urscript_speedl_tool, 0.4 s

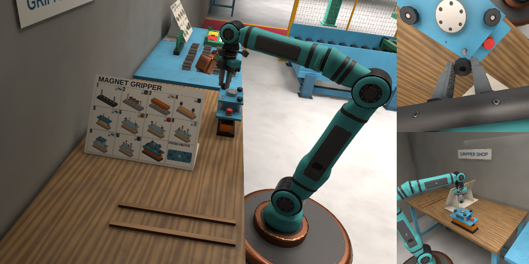R 170 527 1292, 0 100 0, 68 0 -74, 26. Base. Camera 745, 6 52 85, 99 -11 0

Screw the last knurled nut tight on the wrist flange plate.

speedl(in_tool([0.000, 0.007, 0.045, 0.00, 0.00, 0.00]), a=5)
rq_move(217)
set_base([0.000, 0.000, 0.000])
